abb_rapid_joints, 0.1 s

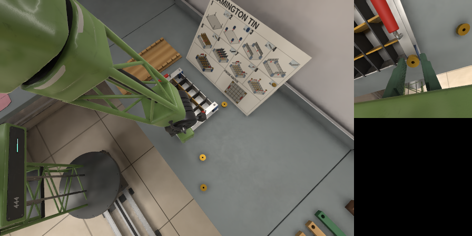R joints 0 47 113 0 20 166, 796 4 918, 0 0 -100, 25 -97 0, 31. Torso joints 755. Base. Camera 781 -144 1556, 3 32 -95, 95 -30 -7
MoveAbsJ [-0.4,46.7,113.1,-0.3,20.3,166.1], vmax, fine, tool0;
g_MoveTo 31.1;
Set_torso [755.3];
Set_base [0.0,0.0,0.0];

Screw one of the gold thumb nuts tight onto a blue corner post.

MoveAbsJ [-0.4,46.7,113.1,-0.3,20.2,165.1], vmax, fine, tool0;
g_MoveTo 38.0;
